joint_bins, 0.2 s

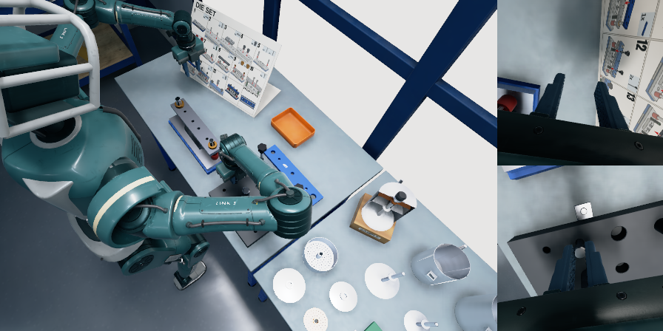R joints 101 47 -125 126 -101 64 -4, 344 -184 907, 1 1 -100, 99 -13 1, 14. L joints 98 45 -109 86 96 -77 -57, 520 264 968, 0 0 -100, 99 -11 0, 40. Torso joints 442. Base. Camera 74 -529 1808, 33 34 -88, 73 -68 1

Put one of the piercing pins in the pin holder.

135 131 132 132 136 134 126 0 128 128 128 128 128 128 128 92 128 128 128 128
